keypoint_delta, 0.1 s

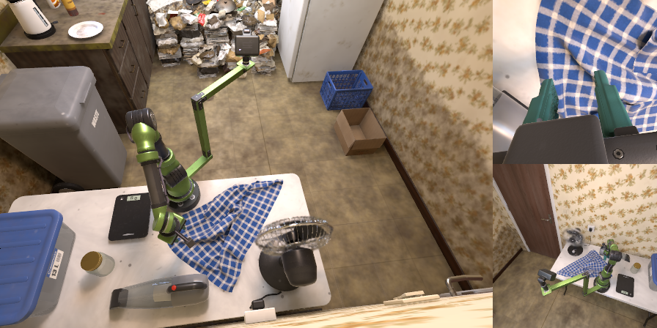R -233 913 274, -2 99 14, 42 -12 90, 40. Camera 1819, 2 84 55, 100 -3 0

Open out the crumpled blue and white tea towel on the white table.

R544515519486498503492501500
